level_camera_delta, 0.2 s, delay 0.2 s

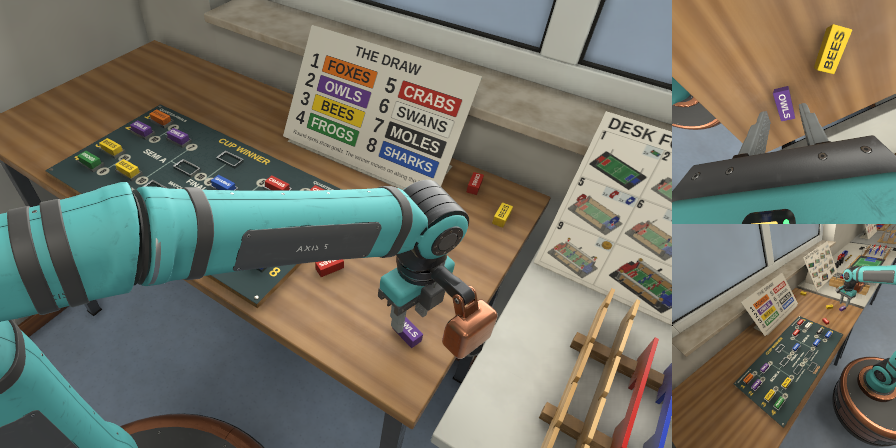R 123 700 478, 0 100 0, 81 0 59, 42. Camera 1556, 0 71 70, 100 0 0

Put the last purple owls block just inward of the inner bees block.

R501504500500500500500
